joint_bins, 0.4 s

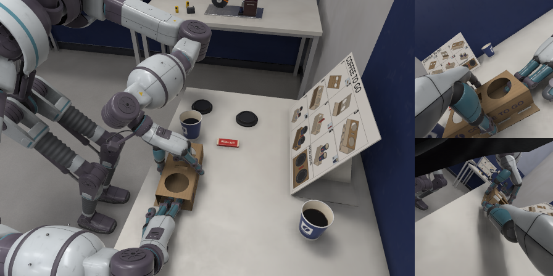R joints 43 55 -2 87 105 -91 -91, 617 -480 760, 14 22 -97, -3 98 22, 35, tips 72 128 92, 38 177 120, 6 189 126. L joints 106 -2 -94 105 27 -105 104, 602 -283 841, 20 1 -98, -98 -5 -20, 67, tips 22 0 155, 22 -120 155, 9 -54 79. Torso joints 371. Camera 792 -825 1521, -14 71 -69, 98 20 0

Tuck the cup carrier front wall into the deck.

128 128 128 128 128 128 128 43 128 128 128 128 128 128 128 128 127 128 128 127 128 126 128 129 105 128 126 128 128 130 129 128 128 128 128
